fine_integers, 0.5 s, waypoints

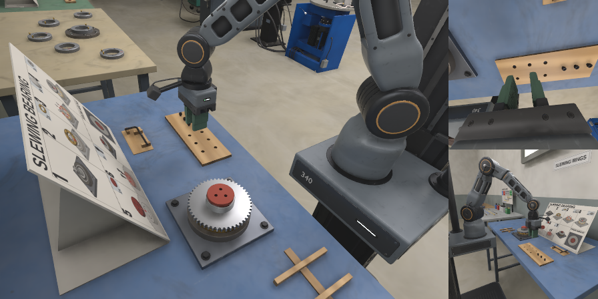R 364 -290 94, 0 1 -100, -1 -100 -1, 26. Base. Camera 652 214 482, -47 -61 -63, -83 55 8
36424,-29015,9372,-31325,89,14,2579,0,0,0

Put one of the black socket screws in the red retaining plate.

33612,-37973,5699,-31407,81,-20,2179,-9,-1,0
